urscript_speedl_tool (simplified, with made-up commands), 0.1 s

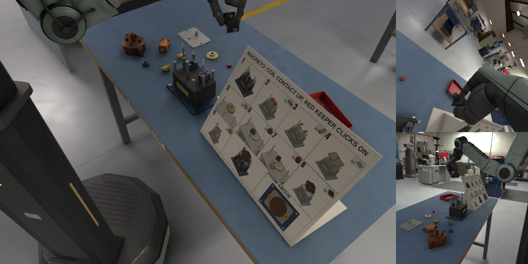R 81 446 776, 10 93 -34, 98 -3 21, 13, tips 20 34 148, 21 77 150, 8 54 76, -14 52 68. Base. Camera 738, -1 77 64, 100 2 0

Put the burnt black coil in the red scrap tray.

speedl(in_tool([-0.113, 0.206, -0.005, 0.12, -0.08, 0.37]), a=5)
rq_move(255)
set_thumb([0.000, 0.000, 0.000])
set_index([0.000, 0.000, 0.000])
set_middle([0.000, 0.000, 0.000])
set_ring([0.000, 0.000, 0.000])
set_base([0.000, 0.000, 0.00])
